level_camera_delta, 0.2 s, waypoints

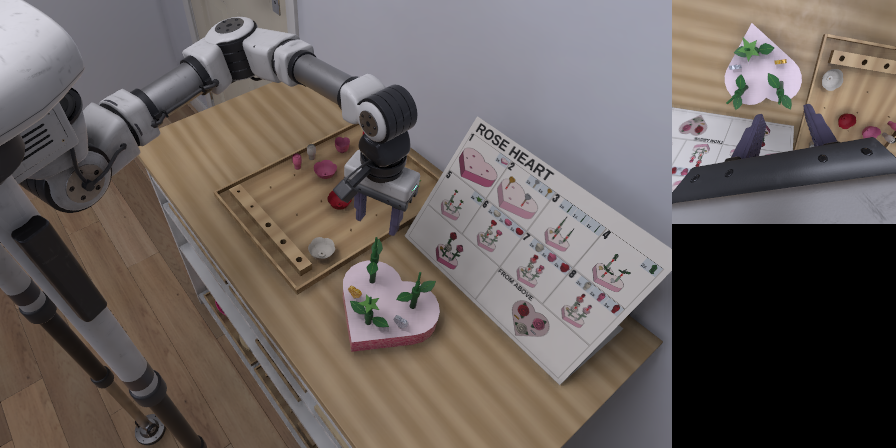R 70 643 558, 0 100 0, -86 0 51, 54. Base. Camera 858, 0 76 65, 100 0 0

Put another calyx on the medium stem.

R508505554500494500500 B500500500
